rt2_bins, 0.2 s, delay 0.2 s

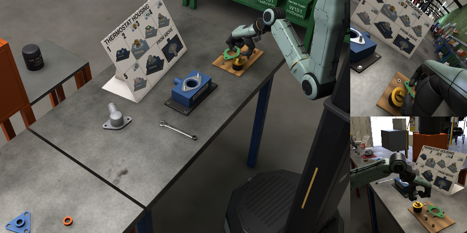R 456 -45 83, 0 0 -100, 98 20 0, 12, tips 22 35 129, 23 78 130, 8 52 90, -13 48 80. Camera -530 1148 1276, 53 -44 -72, -65 -76 -1

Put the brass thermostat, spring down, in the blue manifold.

0 127 130 118 128 128 128 229 128 128 128 128 128 128 128 128 128 128 128 128
